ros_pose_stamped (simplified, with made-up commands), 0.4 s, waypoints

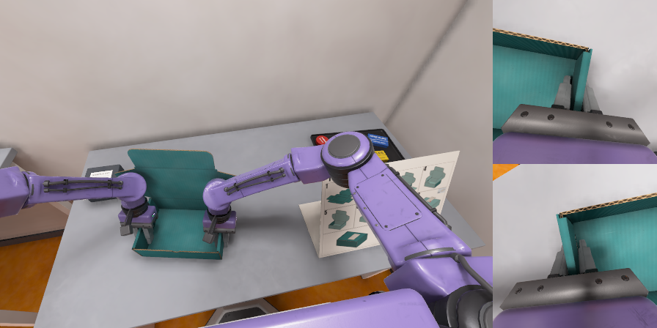R 356 33 23, -31 7 -95, 20 98 1, 19. L 405 276 29, -36 7 -93, 20 98 0, 19. Base. Head -9 53. Camera 118 -12 742, 60 -9 -80, -16 -99 0
right_pose: {position: {x: 0.3561, y: 0.0328, z: 0.0229}, orientation: {x: -0.097, y: -0.982, z: -0.019, w: 0.160}}
right_gripper: {position: 0.0187}
left_pose: {position: {x: 0.4046, y: 0.2762, z: 0.0287}, orientation: {x: -0.098, y: -0.977, z: -0.019, w: 0.187}}
left_gripper: {position: 0.0192}
base: {forward: 0.0000, left: 0.0000, turn_left: 0.000}
head: {pan: -0.157, tilt: 0.924}

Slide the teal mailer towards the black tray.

right_pose: {position: {x: 0.3719, y: 0.0148, z: 0.0271}, orientation: {x: -0.084, y: -0.978, z: -0.016, w: 0.189}}
right_gripper: {position: 0.0127}
left_pose: {position: {x: 0.4156, y: 0.2606, z: 0.0263}, orientation: {x: -0.082, y: -0.978, z: -0.016, w: 0.191}}
left_gripper: {position: 0.0134}
